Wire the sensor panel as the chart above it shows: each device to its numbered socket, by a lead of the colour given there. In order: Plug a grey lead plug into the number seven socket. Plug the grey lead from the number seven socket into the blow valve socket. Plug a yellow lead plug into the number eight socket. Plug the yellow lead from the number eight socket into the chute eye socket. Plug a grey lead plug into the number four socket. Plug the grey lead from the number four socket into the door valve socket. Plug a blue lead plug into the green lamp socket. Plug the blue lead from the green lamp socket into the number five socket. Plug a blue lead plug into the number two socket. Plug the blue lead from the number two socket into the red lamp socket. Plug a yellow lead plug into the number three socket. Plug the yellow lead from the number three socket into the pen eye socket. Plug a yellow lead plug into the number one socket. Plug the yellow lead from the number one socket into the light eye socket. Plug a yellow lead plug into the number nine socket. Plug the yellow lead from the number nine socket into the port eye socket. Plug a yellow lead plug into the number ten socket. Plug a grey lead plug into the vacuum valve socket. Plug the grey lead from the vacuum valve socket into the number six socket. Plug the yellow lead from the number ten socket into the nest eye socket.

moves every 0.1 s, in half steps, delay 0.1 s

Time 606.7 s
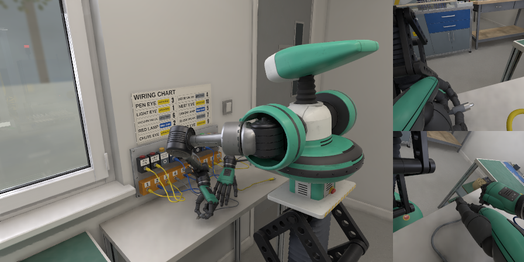C515 R532660515502600499460500409013t557597580i521624615m504627620r483635607l458615592e612579560 L497660474463585463429499571002t517466606i519442608m507456563r490458557l478458551e482567453

Rt469458496i500456498m501457451r506434451l516439464
Rt479472494m500489474r503477460l513473460
Rt487486495m501498490
Rt496497497m500499496r500499494
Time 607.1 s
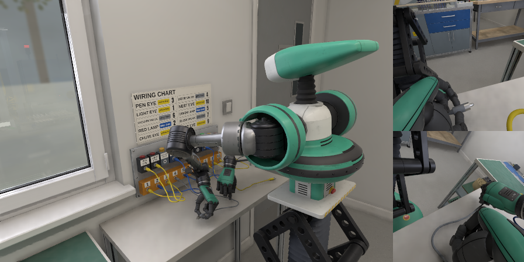C515 R532660515502600499460500409000t528549584i517551626m506544578r490540573l477538568e612579560 L497660474463585463429499571002t517466606i519442608m507456563r490458557l478458551e482567453

Rt498498499r500500495l500500497
R502500498t498498499i500498499m500500498 Lt502497498
R506500496r500501498
R508504494i500499500
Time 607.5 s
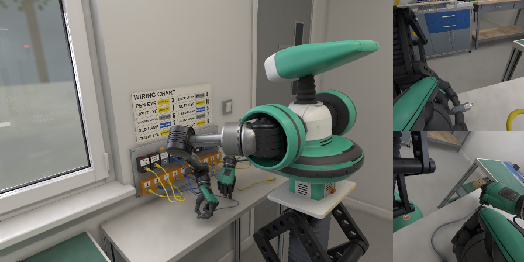C515 R532660515502600499460500409000t522545581i517549625m506543574r490540567l478538560e612579560 L497660474463585463429499571002t518466606i519442608m507456563r490458557l478458551e482567453

R506506494i500498500
R506508494i500499500
R504508496i500499500
R502510496i500501500
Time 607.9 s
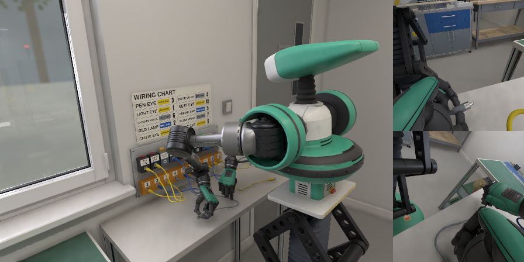C515 R534661514502600499460500409000t521544580i517546624m506544574r490540566l478538560e613579560 L497660474463585463429499571002t519466606i519442608m507456563r490458557l478458551e482567453

R500510498
R500510500
R500510500 Lt499497498
R502510500i500502501
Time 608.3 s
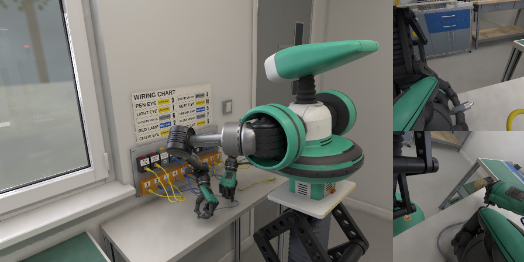C515 R534663513502600499460500409000t521544580i518545624m506544574r490540566l478538560e612580559 L497660474463585463429499571002t519466606i519442608m507456563r490458557l478458551e482567453

R502508500
R500508500
R500506498
R500498500i499502501
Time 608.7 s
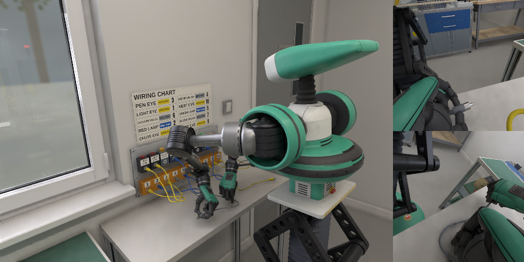C515 R534665513502600499460500409000t521544580i518546624m506544574r490540566l478538560e612581559 L497660474463585463429499571002t518466606i519442608m507456563r490458557l478458551e482567453

Ri499503501
R500500500
hold
hold
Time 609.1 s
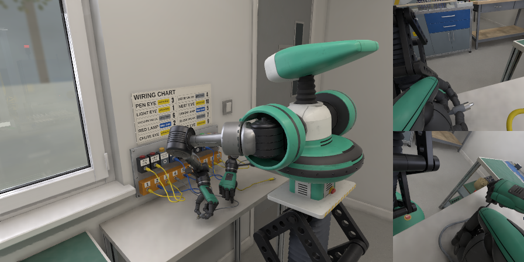C515 R534665513502600499460500409000t521544580i517547624m506544574r490540566l478538560e612581559 L497660474463585463429499571002t518466606i519442608m507456563r490458557l478458551e482567453

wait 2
L498498498
L496498496
L494498494
L494500492
Ri500502501 L494500492
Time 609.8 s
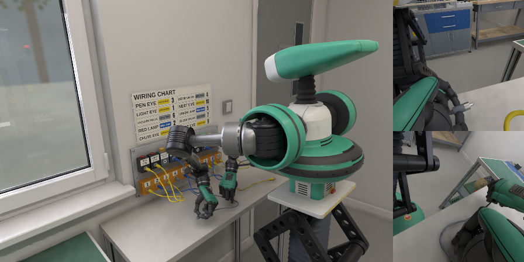C515 R534665513502600499460500409000t521544580i517547624m506544574r490540566l478538560e612581559 L496660474463585463429500571002t518466606i519442608m507456563r490458557l478458551e482567453

L493498490
L493498490
L492498492
L492498492
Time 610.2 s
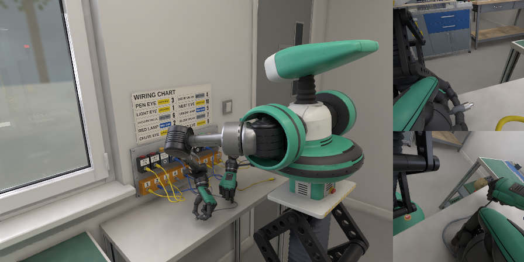C515 R534665513502600499460500409000t521544580i518547624m506544574r490540566l478538560e612581559 L495660472463585463429499570002t518466606i519442608m507456563r490458557l478458551e481566451

Ri499502501 L492498492e495506486
L492498492e495508484
L494498492e495506486
L494498492e495504488
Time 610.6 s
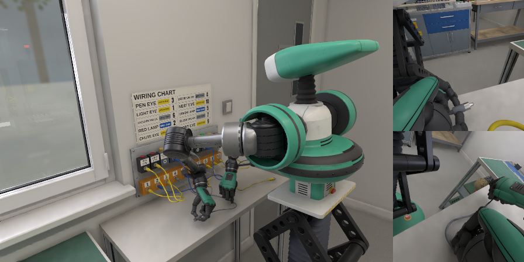C515 R534665513502600499460500409000t521544580i517548624m506544574r490540566l478538560e612581559 L493660470463585463429500570002t518466606i519442608m507456563r490458557l478458551e480567448

Ri499500500 L494500492
L492498492
Ri500501500 L490498491
Ri499502501 L493498490
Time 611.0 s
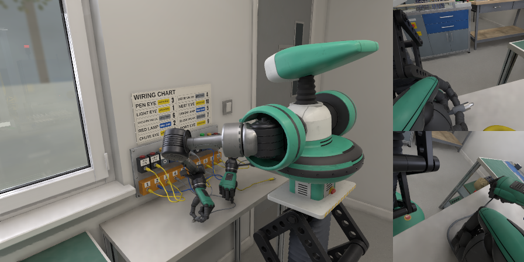C515 R534665513502600499460500409000t521544580i517548624m506544574r490540566l478538560e612581559 L492660468463585463429499570002t518466606i519442608m507456563r490458557l478458551e479567446

L493500490
Ri499503501 L492500492
Ri499502501 L492500492
L492498492
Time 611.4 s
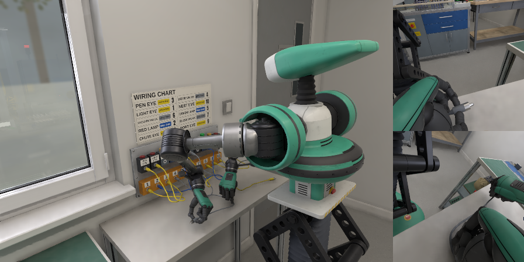C515 R534665513502600499460500409000t521544580i517548625m506544574r490540566l478538560e612581559 L490659466463585463429499571002t518466606i519442608m507456563r490458557l478458551e478567444

Ri500499500 L493498490
Ri500499500 L493498490
L493500490
Ri500498499 L491500489t500497499i501506496
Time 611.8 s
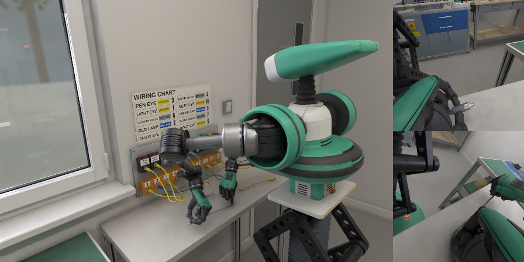C515 R534665513502600499460500409000t521544580i517550625m506544574r490540566l478538560e612581559 L489659464463585463429499571002t518466606i519442608m507456563r490458557l478458551e478566442

L491498489t501496499i501507496
R500500500i500496499 L502500500t501494498i501508495r499499499
Ri500497499 L504500506
L502500504
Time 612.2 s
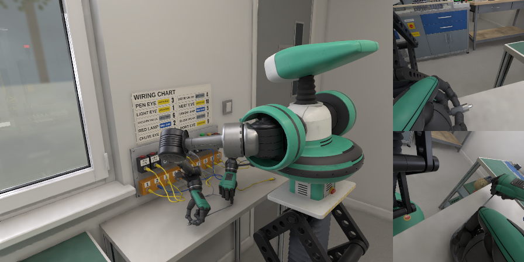C515 R534665513502600499460500409000t521544580i517548625m506544574r490540566l478538560e612581559 L488659463463585463429499570002t517466606i518443608m507456563r490458556l478458551e477566441

Lm500499499
Ri500497499
hold
Lt501495498i501506497l500500499
L498498498t501497499i501505498
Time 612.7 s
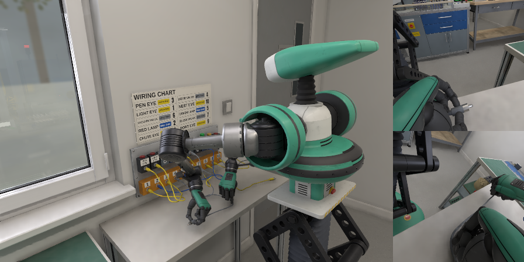C515 R534665513502600499460500409000t521544580i517548625m506544574r490540566l478538560e612581559 L488659464463585463429499571002t517466606i518443608m507455562r490457556l478458551e478566441

L496498494m500500501
L494498492l500500501
L494498494t501496498
L494498494t501495497i501506497
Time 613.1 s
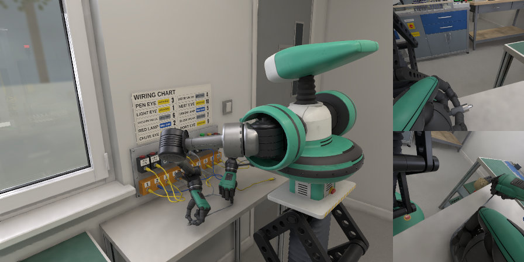C515 R534665513502600499460500409000t521544580i517548625m506544574r490540566l478538560e612581559 L488659462463585463429499570002t517466607i519443608m507455563r489457556l478458551e477566441

L494500494t501494497i501507496l501500500
L492500494t502493497
L492500494t502492496i502509495m500500499
Ri501495498 L494498494t502491496
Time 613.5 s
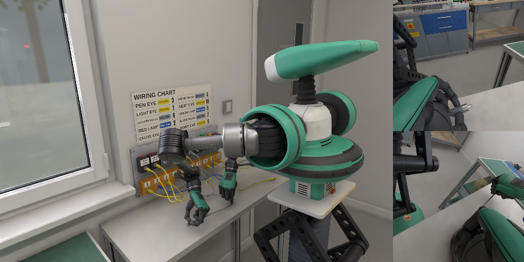C515 R534665513502600499459500409000t521544580i517550625m506544574r490540566l478538560e612581559 L487659462463585463429500571002t517466606i518443608m507455563r489457556l478458551e477566440

Ri501494498 L494498494
L494500492
Ri501492497 L494500492
hold
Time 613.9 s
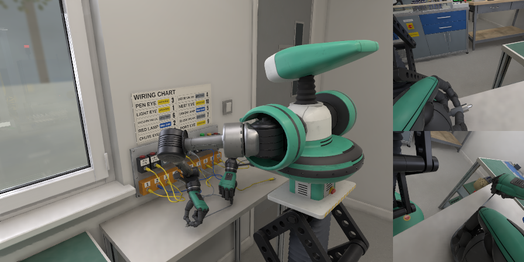C515 R534665513502600499459500409000t521544580i517551626m506544574r490540566l478538560e612581559 L486659460463585463429500571002t517466606i519443608m507455562r489457556l478458551e477565438

R500500500500500500500i501491497 L500500500
hold
hold
hold
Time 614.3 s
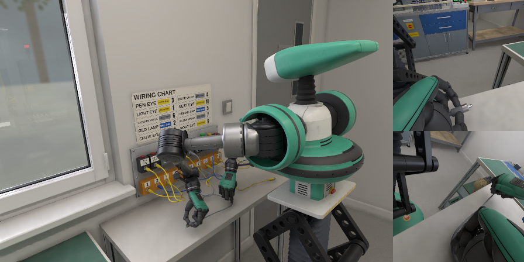C515 R534665513502600499459499409000t521544580i518545624m506544574r490540566l478538560e612581559 L486659460463585463429500571002t517466606i519443608m507455562r489457556l478458551e477565438

L500498500
hold
Lt502492496i501508495
Ri500498499 L500498500t501496498i500505498
L500494500498500502500i500504498
L500492500m500500501
